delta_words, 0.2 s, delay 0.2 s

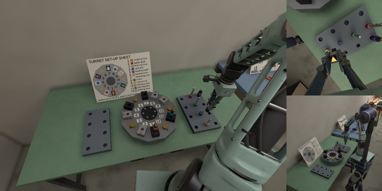R 369 577 432, 1 100 0, 8 0 100, 19. Base. Camera 723, 0 76 65, 100 0 0

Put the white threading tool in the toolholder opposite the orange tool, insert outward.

R left 105 up 26 away 39 cw 21 close 11 B500500500
